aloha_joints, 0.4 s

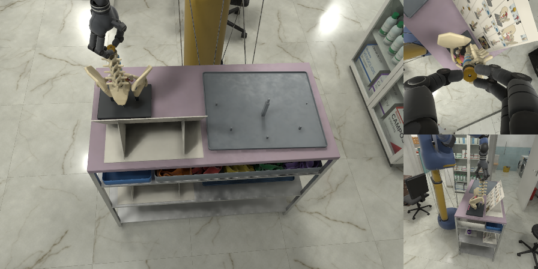R joints 58 131 -75 119 -70 12 160, 178 -829 1251, 1 -1 -100, 24 -97 1, 19, tips 0 -26 159, 15 16 160, -15 16 161. Torso joints 945. Base. Camera 1012 -1221 2159, -34 38 -86, 67 74 6
[1.006, 2.281, -1.310, 2.077, -1.227, 0.211, 2.785, 0.13, 0.000, -0.026, 0.159, 0.015, 0.016, 0.160, -0.015, 0.016, 0.161, 0.945, 0.000, 0.000, 0.000]

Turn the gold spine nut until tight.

[1.003, 2.279, -1.311, 2.071, -1.231, 0.221, 2.780, 0.15, 0.000, -0.028, 0.159, 0.015, 0.018, 0.160, -0.015, 0.018, 0.161, 0.945, 0.000, 0.000, 0.000]
